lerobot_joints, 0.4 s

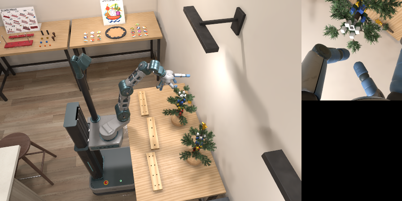R joints -35 24 4 51 34 86 -109, 619 119 488, 62 7 -78, 5 99 13, 18, tips 0 -19 157, 124 0 138, 0 18 157, -124 0 138. Torso joints 594. Base. Camera 315 -982 1665, 7 63 -77, 99 -12 -1
{"j1.pos": -34.9, "j2.pos": 24.5, "j3.pos": 4.1, "j4.pos": 50.8, "j5.pos": 34.0, "j6.pos": 85.6, "j7.pos": -108.7, "grip.pos": 11, "thumb_x.pos": 0.0, "thumb_y.pos": -18.6, "thumb_z.pos": 157.3, "index_x.pos": 124.4, "index_y.pos": 0.0, "index_z.pos": 137.8, "middle_x.pos": 0.0, "middle_y.pos": 18.5, "middle_z.pos": 157.3, "ring_x.pos": -123.7, "ring_y.pos": 0.0, "ring_z.pos": 138.4, "t1.pos": 593.9, "forward.pos": 0.0, "left.pos": 0.0, "turn_left.pos": 0.0}

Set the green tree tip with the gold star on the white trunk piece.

{"j1.pos": -34.1, "j2.pos": 10.8, "j3.pos": 9.8, "j4.pos": 52.8, "j5.pos": 31.6, "j6.pos": 74.4, "j7.pos": -76.4, "grip.pos": 11, "thumb_x.pos": 0.0, "thumb_y.pos": -18.6, "thumb_z.pos": 157.6, "index_x.pos": 124.3, "index_y.pos": 0.0, "index_z.pos": 138.0, "middle_x.pos": 0.0, "middle_y.pos": 19.1, "middle_z.pos": 158.0, "ring_x.pos": -123.6, "ring_y.pos": 0.0, "ring_z.pos": 137.7, "t1.pos": 593.5, "forward.pos": 0.1, "left.pos": 0.0, "turn_left.pos": 0.0}
